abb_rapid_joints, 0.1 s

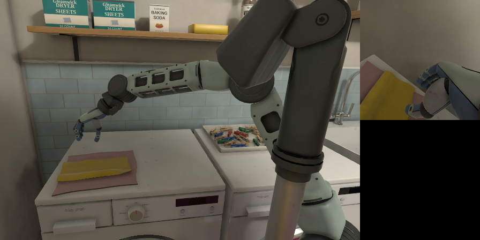R joints -35 29 25 77 18 39 -43, 673 577 979, 1 13 -99, 6 99 13, 43, tips 13 12 105, 18 67 105, 4 68 105, -11 68 102, -23 70 92. Camera -96 398 1294, 93 -18 -31, -18 -98 3
MoveAbsJ [-35.4,29.1,24.5,76.9,17.6,39.1,-43.3], vmax, fine, tool0;
g_MoveTo 43.2;
Set_thumb [12.6,11.6,104.5];
Set_index [17.6,67.2,105.5];
Set_middle [3.7,67.5,105.4];
Set_ring [-10.7,67.5,101.9];
Set_little [-23.1,69.7,91.8];

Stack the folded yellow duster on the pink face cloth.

MoveAbsJ [-31.1,23.3,25.3,84.6,20.1,36.9,-43.8], vmax, fine, tool0;
g_MoveTo 47.4;
Set_thumb [12.6,9.3,104.5];
Set_index [17.6,69.3,105.5];
Set_middle [3.7,69.6,105.4];
Set_ring [-10.7,69.7,101.9];
Set_little [-23.0,71.6,91.8];
